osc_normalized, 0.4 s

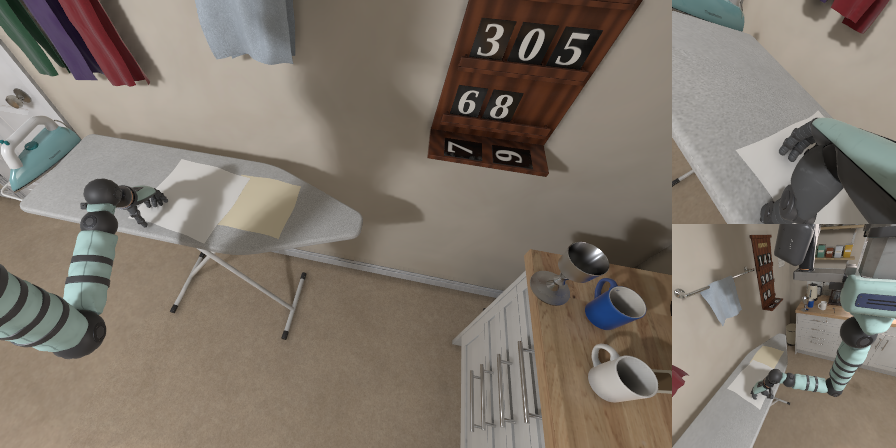R 396 140 -13, -6 -2 -100, 95 30 -6, 64, tips 15 7 125, 24 86 126, 5 86 125, -14 87 122, -36 87 109. Base. Camera -77 -575 823, 56 13 -82, 22 -97 0

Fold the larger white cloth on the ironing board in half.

[-0.134, 0.044, -0.003, -0.004, 0.002, 0.053, -0.37, 0.000, 0.000, 0.000, -0.002, 0.002, -0.007, 0.000, 0.008, -0.001, 0.000, 0.000, 0.000, 0.000, 0.000, 0.000, 0.000, 0.000, 0.000]
